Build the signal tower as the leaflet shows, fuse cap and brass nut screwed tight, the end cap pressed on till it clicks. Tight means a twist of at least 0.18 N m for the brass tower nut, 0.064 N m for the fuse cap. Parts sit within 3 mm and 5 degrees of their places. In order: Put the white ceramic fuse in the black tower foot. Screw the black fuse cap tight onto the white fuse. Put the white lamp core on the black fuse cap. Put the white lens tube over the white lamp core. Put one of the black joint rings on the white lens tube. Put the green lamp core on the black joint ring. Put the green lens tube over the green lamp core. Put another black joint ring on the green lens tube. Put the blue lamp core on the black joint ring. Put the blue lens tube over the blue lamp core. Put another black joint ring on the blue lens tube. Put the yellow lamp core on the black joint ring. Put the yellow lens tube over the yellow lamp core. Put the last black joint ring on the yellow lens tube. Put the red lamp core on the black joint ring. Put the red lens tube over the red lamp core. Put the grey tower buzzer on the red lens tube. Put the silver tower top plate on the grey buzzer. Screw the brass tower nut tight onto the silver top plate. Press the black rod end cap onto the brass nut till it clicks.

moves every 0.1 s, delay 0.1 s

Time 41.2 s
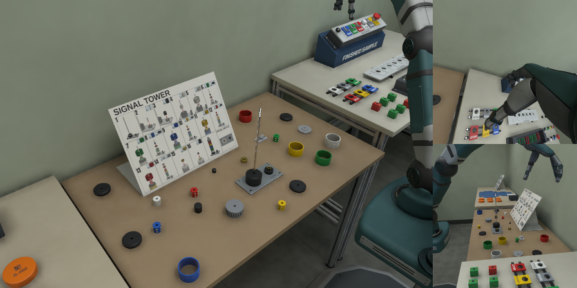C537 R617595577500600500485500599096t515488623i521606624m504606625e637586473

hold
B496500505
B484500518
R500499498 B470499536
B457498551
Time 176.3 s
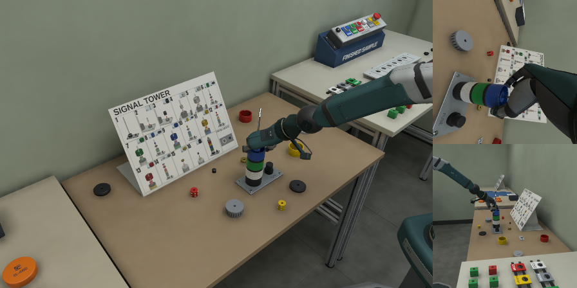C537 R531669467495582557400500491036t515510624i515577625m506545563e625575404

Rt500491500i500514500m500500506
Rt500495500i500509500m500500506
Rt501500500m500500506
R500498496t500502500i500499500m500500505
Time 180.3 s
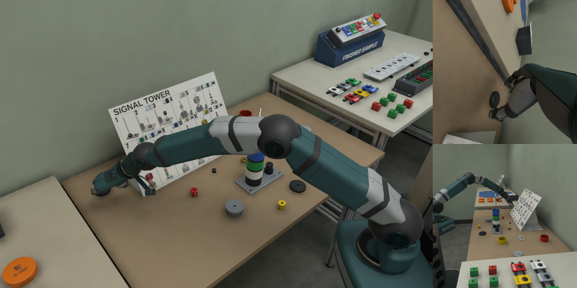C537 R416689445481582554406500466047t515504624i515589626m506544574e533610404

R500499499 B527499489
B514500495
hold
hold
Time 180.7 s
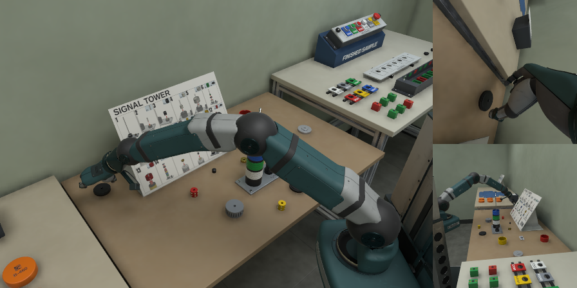C537 R408689449483582554405500469047t515504624i515589626m506544574e521611406

hold
hold
hold
R500501501
R499505503
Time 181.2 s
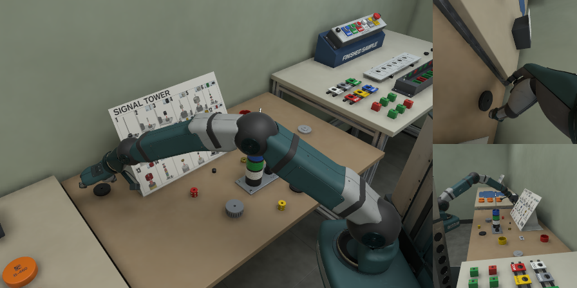C537 R408689449483582554405500469047t515504624i515589626m506544574e521610406

R498511506500501500500
R497516510
R496521513500502500500
R496520513
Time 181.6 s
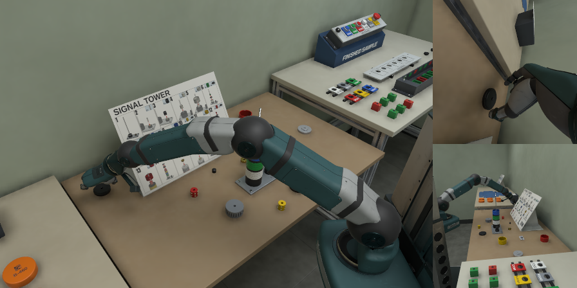C537 R407694453483582554404500470047t515504624i515589626m506544574e520614408

R498518511500501500500
R499514507
R499510504
R500505502
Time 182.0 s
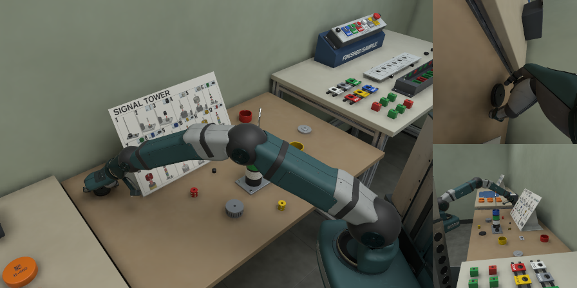C537 R406702457485582555404501472047t515504624i515589626m506544574e517621410

hold
R500500500500500500500
hold
Rt500505500i500496500
R500501499
Rt500505500i500496500
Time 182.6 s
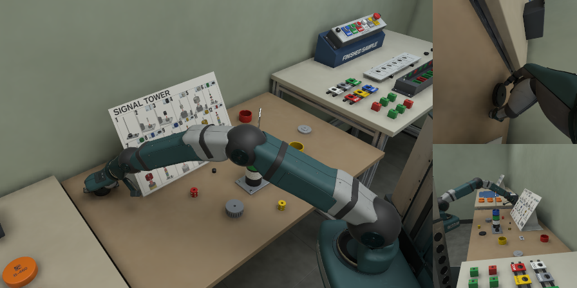C537 R406702457485582555404501472046t515505624i515588626m506544574e517621411

Rt500504500i500496500
Rt500504500i500495500
Rt500504500
Rt500503500i500495500
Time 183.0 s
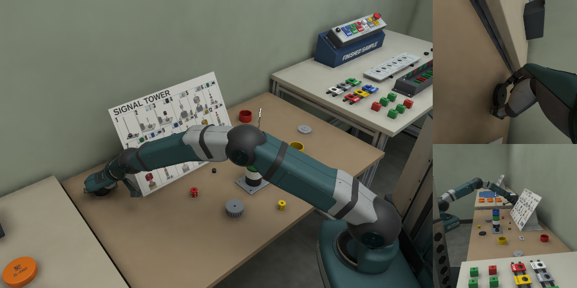C537 R406703457485582555404501472038t515511624i515583626m506544574e517622411

Rt500503500i500495500
Rt500501500i500498500
Rt501507499i501494499m500500498
Rt501513499i501489499m500500497
Rt501515498i501486498m500500497
Rt500516498i501485498m500500497
Ri502484498m500500497
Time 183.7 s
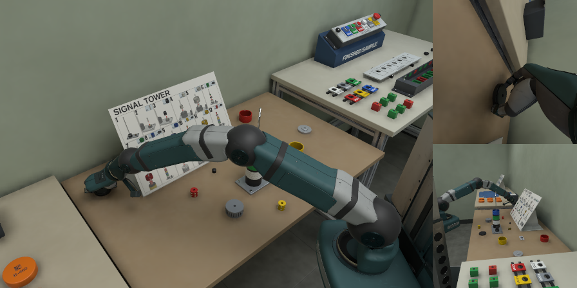C537 R406703457485582555404501472033t515514624i515579625m506544571e517622411

Rt501515498i502484498m500500497
Rm500500497
hold
Rm500500497
R500499500
R500493500m500500497
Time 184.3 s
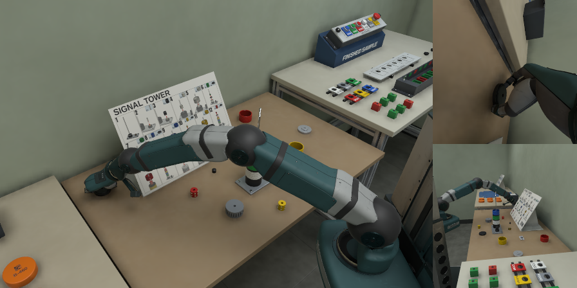C537 R406703457484582555404501472032t515514624i515579625m506544567e517621411

R501484499
R506473499
R511463498m500501499
R516457498500501500500
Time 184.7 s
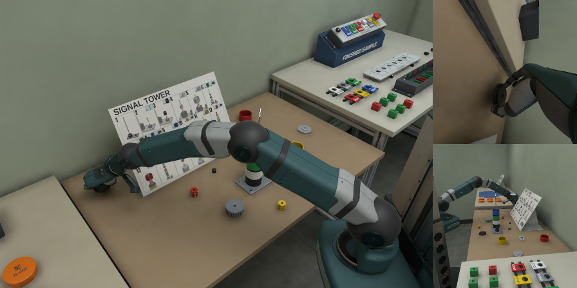C537 R408694457484582555404501472032t515514624i515579625m506544564e520614409

R519455498
R523455498500501500500
R527455499500502500500
R530456501
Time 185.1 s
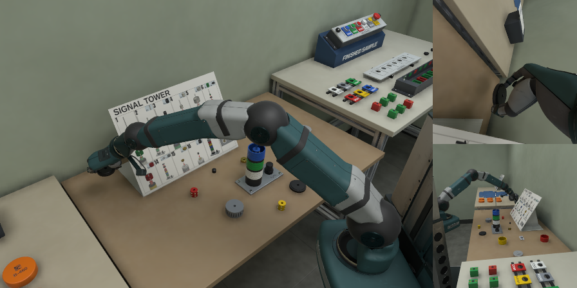C537 R417675455484582555404500473033t515514624i515579625m506545563e531598406

R531458503499502499500
R532461507499503499500
R533462512499504499500
R533465517500505499500
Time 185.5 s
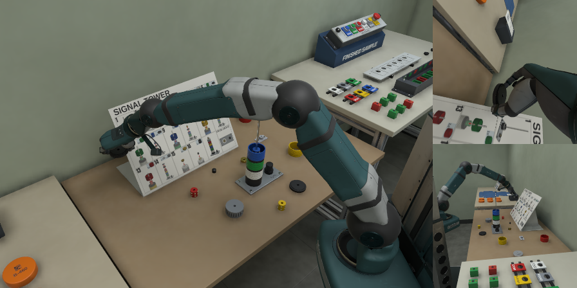C537 R430657457487582555403500477033t515514624i515579625m506545563e544586403

R532468522500506500500
R532470526500506500500
R532470530500507499500
R532470532500507499500
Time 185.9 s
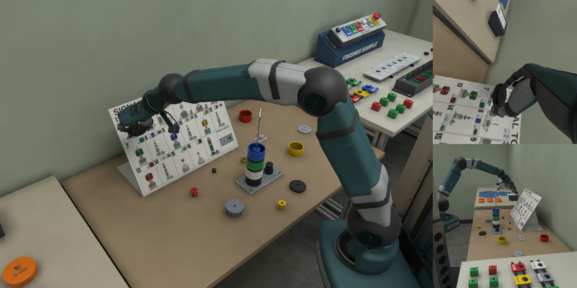C537 R442645464491582556401500484033t515514624i515579625m506545563e552581402

R531471532500507500500
R531472530500507500500
R532473529500507499500
R530476526500507499500
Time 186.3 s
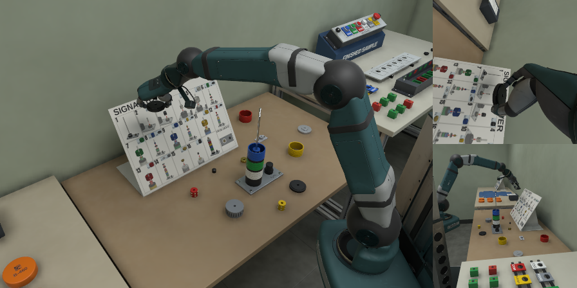C537 R458631478498582557400500496033t515514624i515579625m506545563e561578403

R526480522500506500500
R520485518500505500500
R515488515500504500500
R509493509
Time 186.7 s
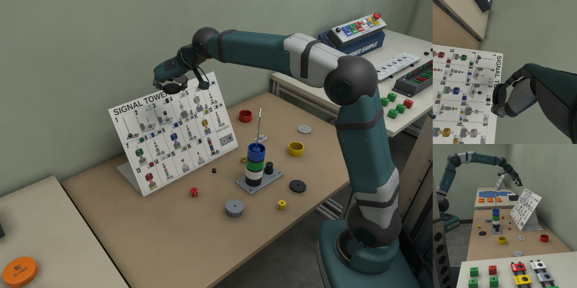C537 R467623486502582557400500503033t515514624i515579625m506545563e564577403

hold
hold
R501500501
hold
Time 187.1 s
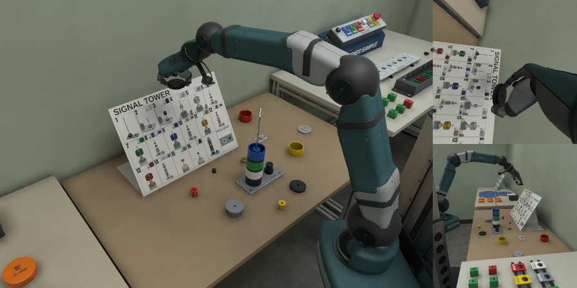C537 R469621488503582557400500505033t515514624i515579625m506545563e565576403

hold
B500500504
B500500517
B500500535
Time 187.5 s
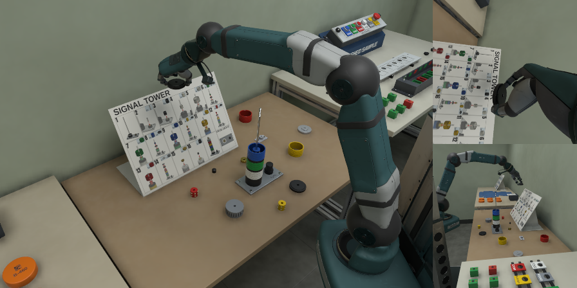C537 R469621488503582557400500505033t515514624i515579625m506545563e565576403

R499500499 B500500550
R499500499 B500500557
B500500556
B500500547
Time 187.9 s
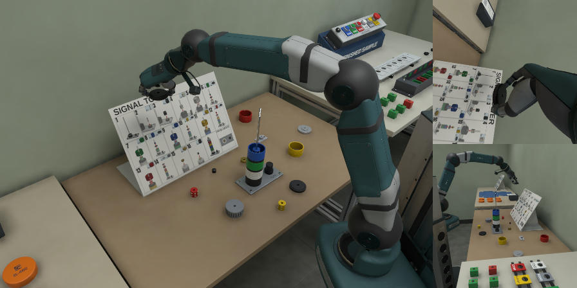C537 R456622469495582557400500491033t515514624i515579625m506545563e563576398

B500500530
B499500511
R501500501 B493500502
B483500503
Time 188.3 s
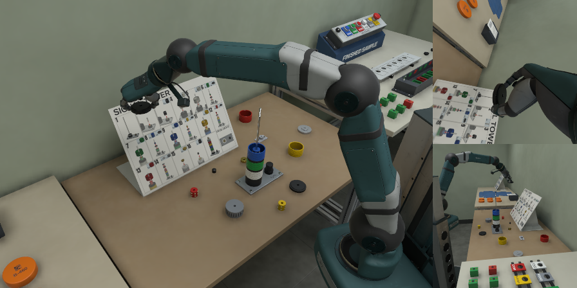C537 R449622454490582556402500482033t515514624i515579625m506545563e562576394

B471500507
B461500511
Rt503516498i501485498 B453499514
B446499516
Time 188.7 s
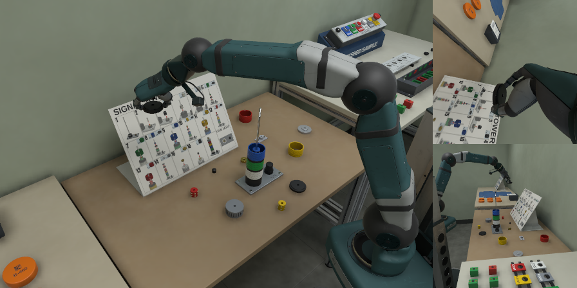C537 R459622455489582556402500480033t515514624i515579625m506545563e572576396

B440499515
B435499516
Rt500515498 B433499518
R500499500 B433499518
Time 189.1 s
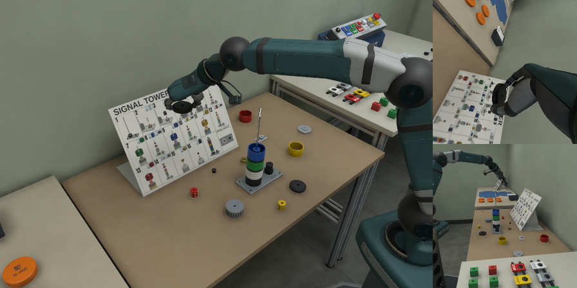C537 R483622455486582555403500475033t517514624i515579625m506545563e603576404

B435499517
B438499516
B443499515
B449499513
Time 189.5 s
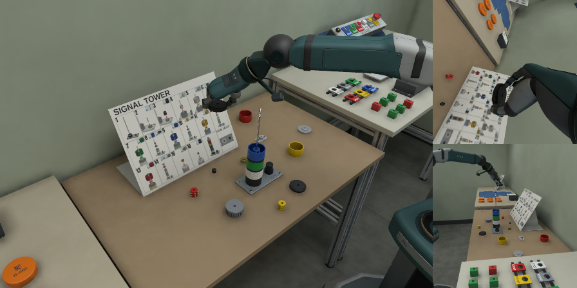C537 R503621457483582554404500470033t517514624i515579625m506545563e622576410

B458499510
B468500507
B478500504
Rt499515498 B489500503
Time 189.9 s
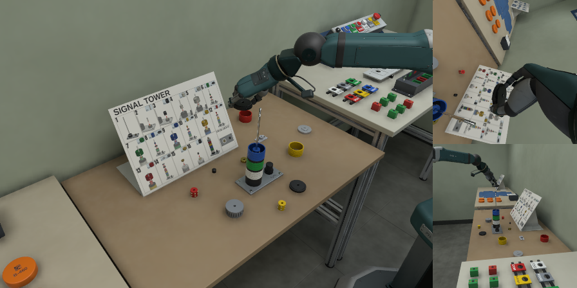C537 R519621459481582554406500467033t517514624i515579625m506545563e639576416

hold
hold
hold
hold
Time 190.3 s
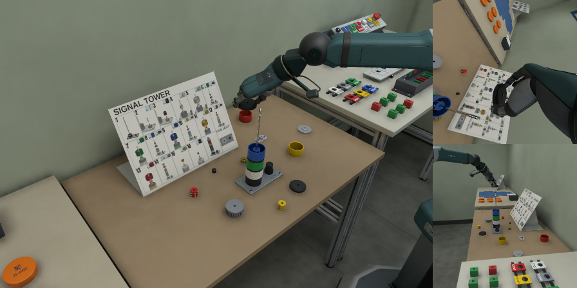C537 R521622459481582554406500467033t515514624i515579625m506545563e642576417

hold
R501500501
R506497504500501500500
R511495508500502500500
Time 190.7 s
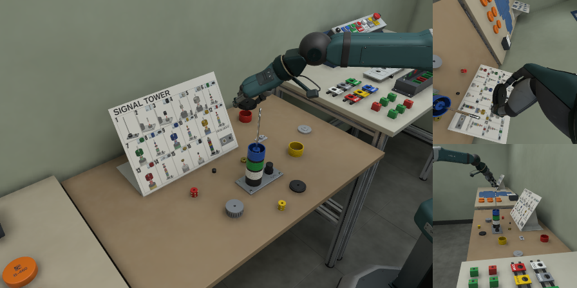C537 R521621459481582554406500467033t515514624i515579625m506545563e642576417

R517496513500503500500
R521500517500504500500
R519506515500504500500
R514512511500503500500
